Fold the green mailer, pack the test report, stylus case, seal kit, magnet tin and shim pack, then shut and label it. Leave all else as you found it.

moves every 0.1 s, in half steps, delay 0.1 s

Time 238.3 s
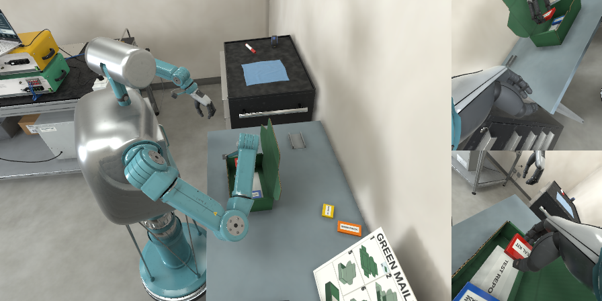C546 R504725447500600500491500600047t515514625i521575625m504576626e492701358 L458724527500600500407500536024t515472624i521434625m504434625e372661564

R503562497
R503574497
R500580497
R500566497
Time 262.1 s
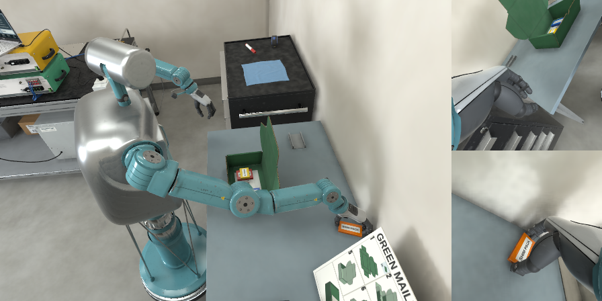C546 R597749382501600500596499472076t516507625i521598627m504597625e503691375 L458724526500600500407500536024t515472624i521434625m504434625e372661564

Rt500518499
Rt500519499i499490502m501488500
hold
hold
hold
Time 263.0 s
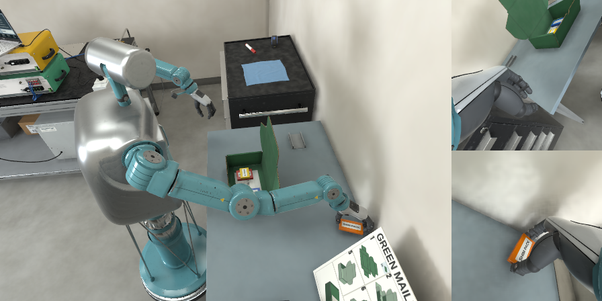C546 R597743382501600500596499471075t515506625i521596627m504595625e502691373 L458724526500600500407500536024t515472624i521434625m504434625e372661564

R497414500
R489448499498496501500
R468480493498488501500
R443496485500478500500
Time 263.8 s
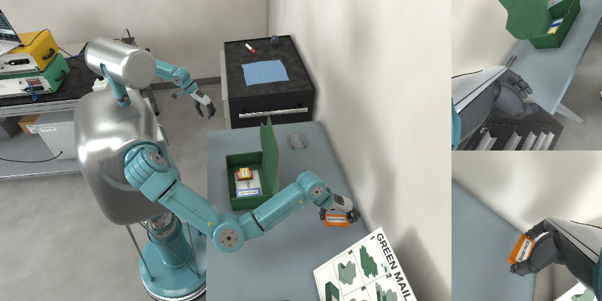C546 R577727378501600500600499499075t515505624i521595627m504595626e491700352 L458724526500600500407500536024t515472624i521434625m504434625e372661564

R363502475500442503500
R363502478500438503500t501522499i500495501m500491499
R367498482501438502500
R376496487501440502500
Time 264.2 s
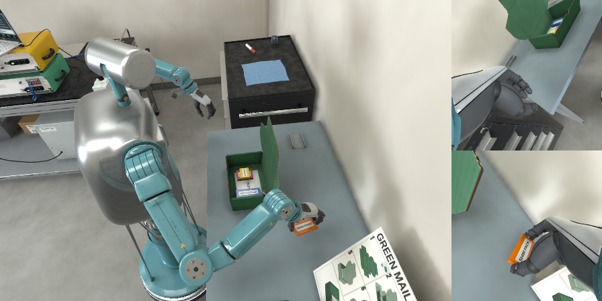C546 R548728373502600499591499541075t515505624i521595627m504594625e470700329 L458724526500600500407500536024t515472624i521434625m504434625e372661564

R394494493500444503500
R412494499500448503500
R428496517500452503500
R438498535501454502500
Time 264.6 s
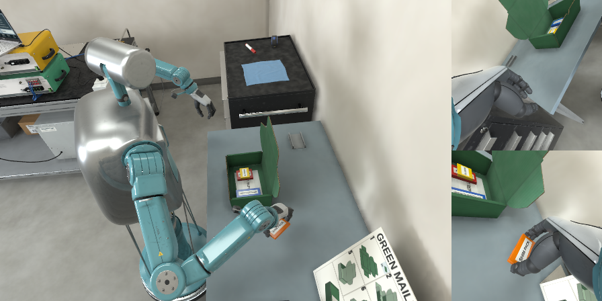C546 R527726372502600499568499573075t515506624i521595627m504595625e454697319 L458724526500600500407500536024t515472624i521434625m504434625e372661564

R444496555501454502500
R447496574500454503500
R453496590500454503500
R457496604501454502500e565490518
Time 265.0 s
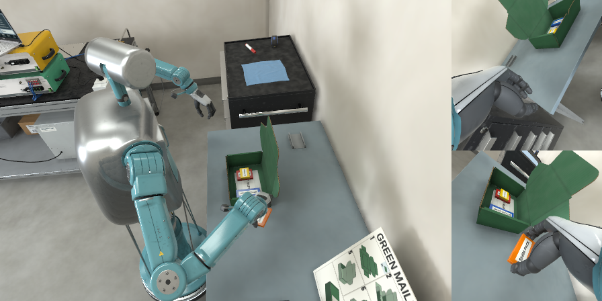C546 R515726385501600500540500591075t515506624i521595627m504595625e454695318 L458724526500600500407500536024t515472624i521434625m504434625e372661564

R464492615501454502500e581506539
R467490622503454500500e587528568
R472492631503454500500e587548599
R477496627503458500500
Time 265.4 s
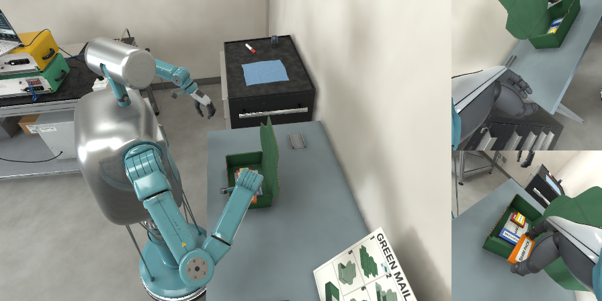C546 R507724413500600500503500600075t515506624i521595627m504595625e475699331 L458724526500600500407500536024t515472624i521434625m504434625e372661564

R489512583500472500500
R497532531
R500546503
R498552501
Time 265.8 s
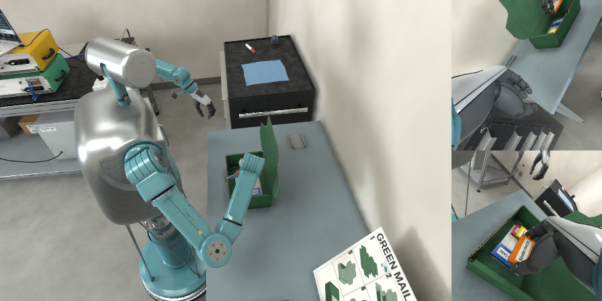C546 R506728423500600499491501600075t515506624i521595627m504595625e480704341 L458724526500600500407500536024t515472624i521434625m504434625e372661564

R500560503
R501566502
R500554500
R500534500
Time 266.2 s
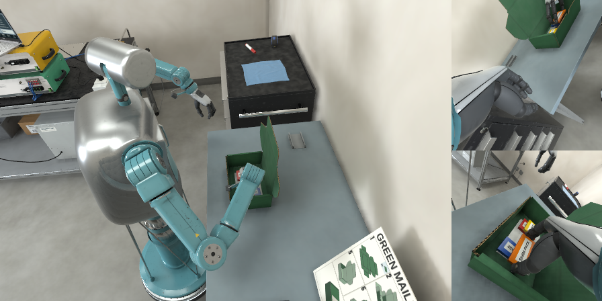C546 R506742424500600500491500600075t515506624i521595627m504595625e475708341 L458724526500600500407500536024t515472624i521434625m504434625e372661564

R500516500
R500506500
hold
R499504498500500500500
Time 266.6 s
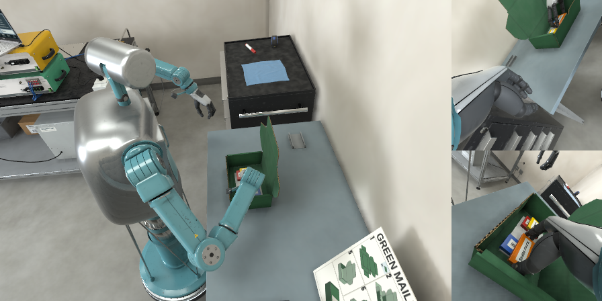C546 R506744424501600500491500600075t515506624i521596627m504595625e474708341 L458724526500600500407500536024t515472624i521434625m504434625e372661564

hold
R500500500
Rt502521499i499494501m500490500
hold
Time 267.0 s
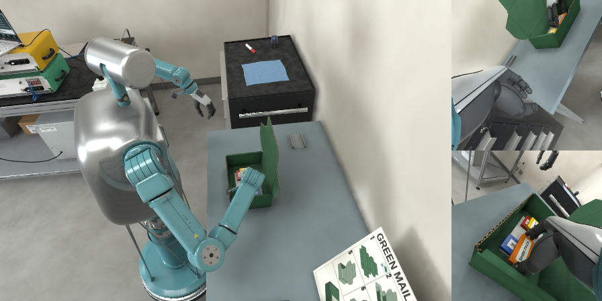C546 R506744424501600501491499600075t515506624i521596627m504595625e474708341 L458724526500600500407500536024t515472624i521434625m504434625e372661564

hold
R500500500
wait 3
Rt500520499i500494501
Rt500509500i500497501m500495500
Rt500499500i500501500m500501500 L502500499
hold
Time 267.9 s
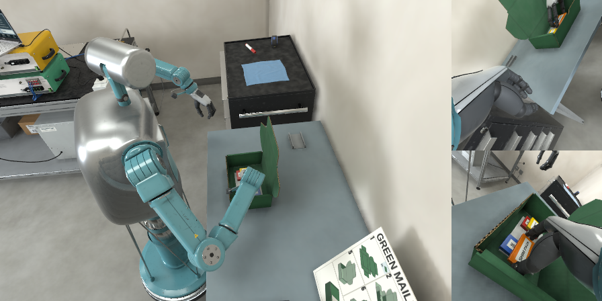C546 R506744424501600500491500600075t516505625i521596627m504595625e474708341 L458724526500600500407500536024t515472624i521434625m504434625e372661564

Rt500499500i500502500m500502500
Rt500499500m500502500
Rt500497500m500503500
Rt500497500
Rm500501500
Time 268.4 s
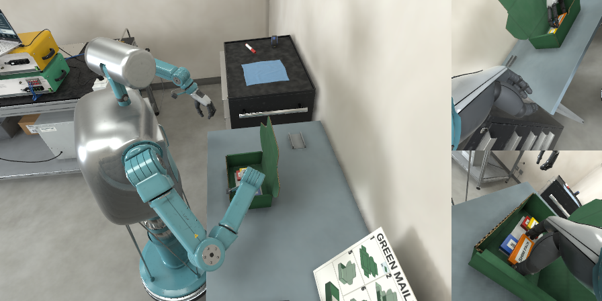C546 R506744424501600500491500600081t516502625i521597627m504599625e474708341 L459724526500600500407500536024t515472624i521434625m504434625e372661564

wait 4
R500498500
R500494500
R500474500t500498500i500504499
R499448498t500494500i500506498
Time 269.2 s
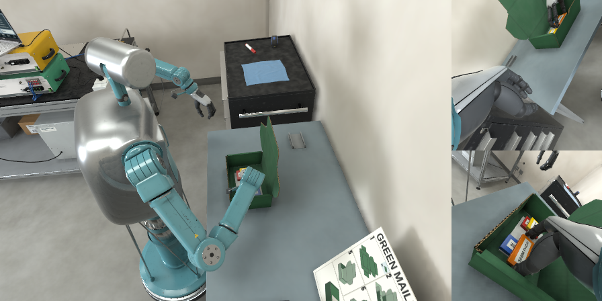C546 R506743424501600500491500600082t516500625i521596627m504599625e474708341 L459724526500600500407500536024t515472624i521434625m504434625e372661564

R500422500i500507498
R501404502
R507402486500498500500i500503499
R514412464501496502500i500499500
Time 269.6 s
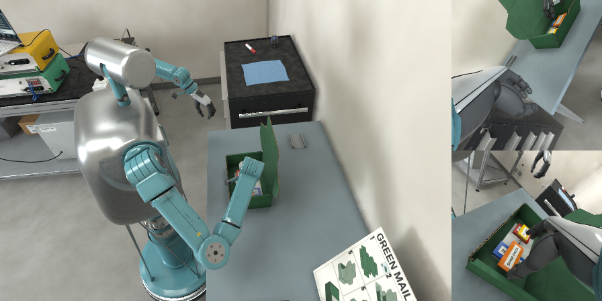C546 R506728424501600500491500600091t516494625i521602625m504599625e480704341 L459724526500600500407500536024t515472624i521434625m504434625e372661564

R525428431501494502500t499500500i500497500
R535444402498490501500i500497500e492450444
R530464414498492501500
R515484459500496500500
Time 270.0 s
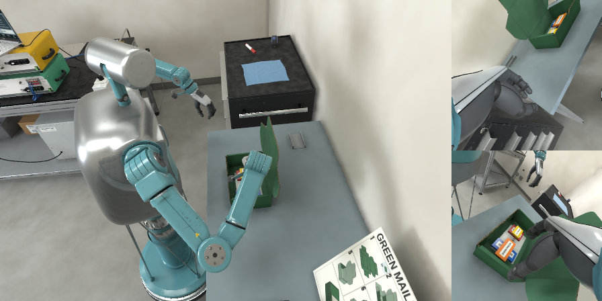C546 R511712410501600501487499599090t515494625i521600625m504599625e482694333 L459724526500600500407500536024t515472624i521434625m504434625e372661564

hold
hold
hold
hold
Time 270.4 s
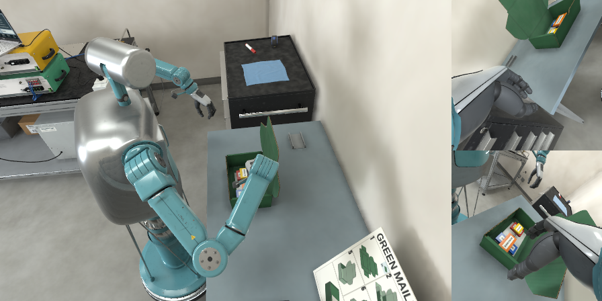C546 R513710405501600501485499599090t515494625i521599625m504599625e481692330 L459724526500600500407500536024t515472624i521434625m504434625e372661564

B500500498
R500500500 B501500489
B502500473
B503500457
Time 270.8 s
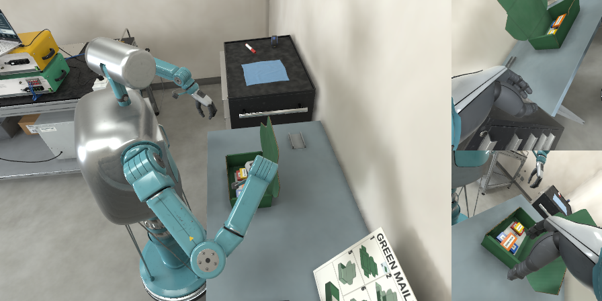C546 R512710403501600501487499599090t515494625i521599625m504599625e479692329 L461724525500600500407500538024t515472624i521434625m504434625e374661564

B504499444
B505499438
B505499437
B504499442
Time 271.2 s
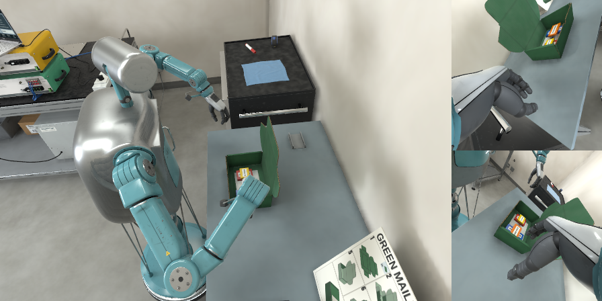C546 R508710384501600501504499600090t515494625i521599625m504599625e464692318 L478724513500600500415500553024t515472624i521434625m504434625e397661567

B503500452
B502500467
B501500485
hold
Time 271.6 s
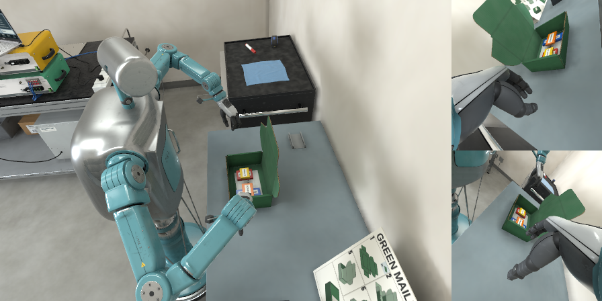C546 R502710370501600501518499598090t515494625i521599625m504599625e448692310 L490724502500600500423500564024t515472624i521434625m504434625e420661566

hold
hold
hold
hold
R500502500 L500502500
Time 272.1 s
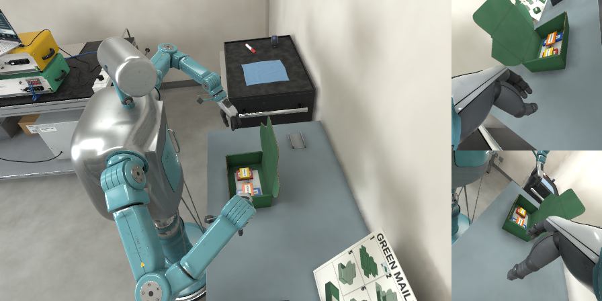C546 R502710371501600500517499599090t515494625i521599625m504599625e448692310 L490724503500600500423500563024t515472624i521434625m504434625e419661566

Re496494501 Le502494499
Re491488502 Le503488497
Re490484503 Le503482497
Re488482505 Le506480498
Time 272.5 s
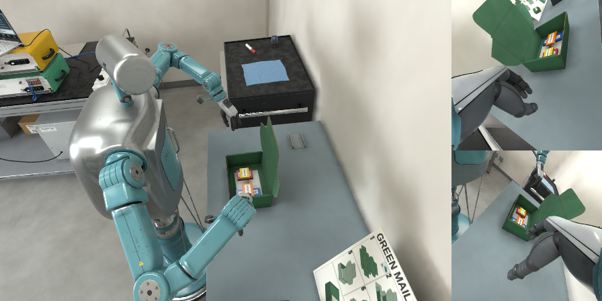C546 R502710371501600500517500599090t515494625i521599625m504599625e447690310 L490724503500600500423500563024t515472624i521434625m504434625e420660566

Re485478504 Le507476496
Re484474506 L500502500e506474495
Re484474506 Le506474495
Re485474507 Le506474495
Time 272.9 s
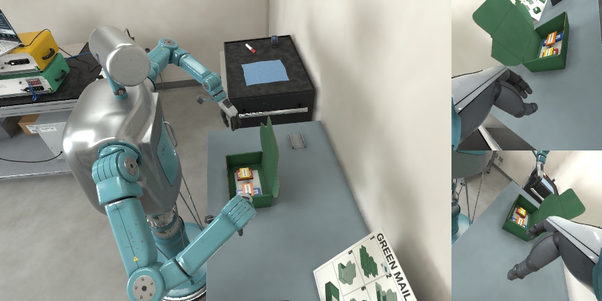C546 R502710371501600500517499599090t515494625i521599625m504599625e444685312 L490724503500600500423500563024t515472624i521434625m504434625e421654565

Re485474507 Le508474494
Re487474506 Le508474494
Re490476506 L500500500e506478495
Re491480505 L500498500e505482496
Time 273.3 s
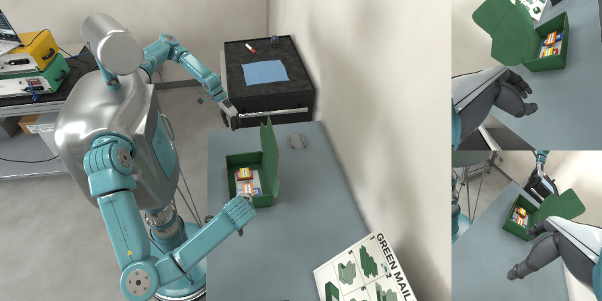C546 R502711371501600500517499599090t515494625i521599625m504599625e442680313 L490724503500600500423500563024t515472624i521434625m504434625e423649564

R500498500e493482504 Le505484496
R500498500e495488504
R500498500e497492503
hold
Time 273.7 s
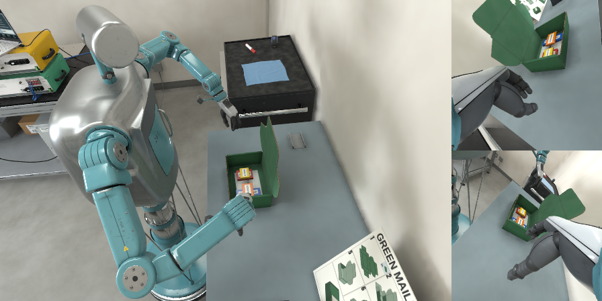C546 R502710371501600500517499599090t515494625i521599625m504599625e440676314 L490724503500600500423500563024t515472624i521434625m504434625e424646563

L500498500
hold
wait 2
R503472513510528505500t500504500i500495500m501495500 L517492499494490481500t500505500i500495500m500494500
R506446526518554511500t500510500i500489500m501489500 L534486497487482464500t500511500i500489500m500489500
